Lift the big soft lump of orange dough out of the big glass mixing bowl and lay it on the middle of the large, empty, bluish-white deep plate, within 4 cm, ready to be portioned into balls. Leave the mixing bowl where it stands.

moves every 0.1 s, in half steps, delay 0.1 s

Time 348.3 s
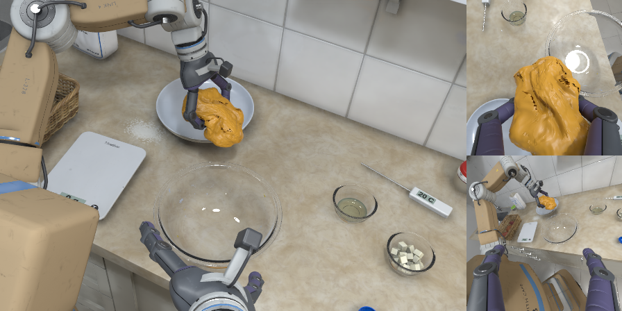C548 R502637335488557581589542483126t500426646i500574647e524628236 L503688450532592478445499417029t500526631i500480632e430628439

L489502580502464499500
L488506581502464499500
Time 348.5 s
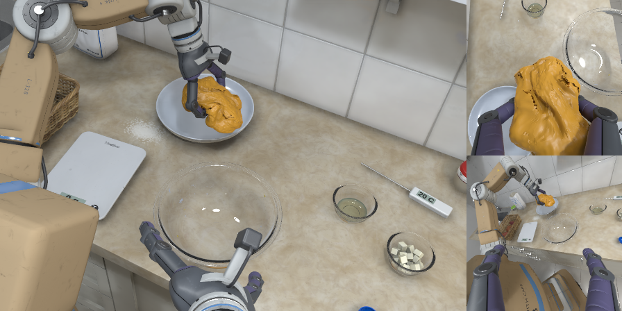C548 R502637335488557581589542483126t500426646i500574647e524628236 L502689460535592482457499410029t500525631i500480632e431629440

L489510583502464499500
L492512583502464499500
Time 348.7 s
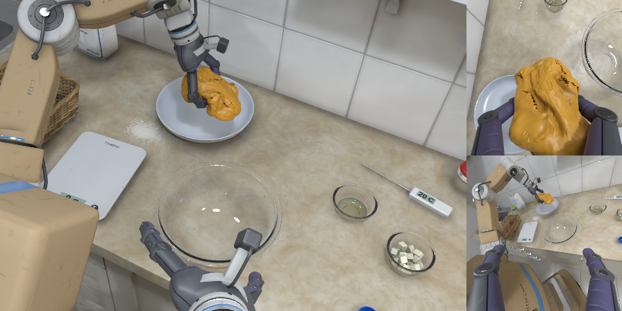C548 R502637335488557581589542483126t500426646i500574647e524628236 L501691469538592487469499405028t500525631i500480632e431631441

L490520584502462499500
L491526582502464499500
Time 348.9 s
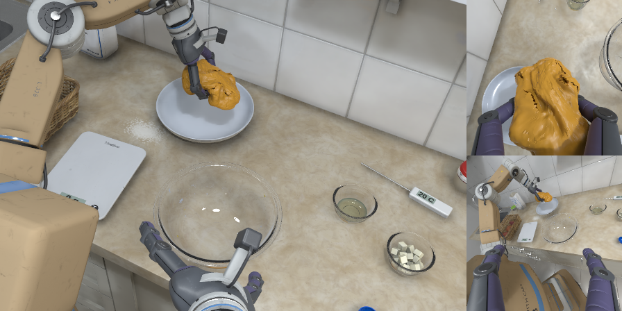C548 R502637335488557581589542483126t500426646i500574647e524628236 L500693479539592492483499402028t500525631i500480632e434633442

L490538574502468499500
L491548560502472499500
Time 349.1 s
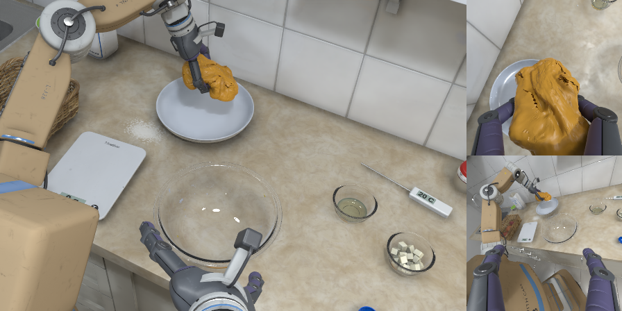C548 R502637335488557581589542483126t500426646i500574647e524628236 L499697489540592497496499400028t500525631i500480632e437636443

L492552549502476499500
L496542532502482499500
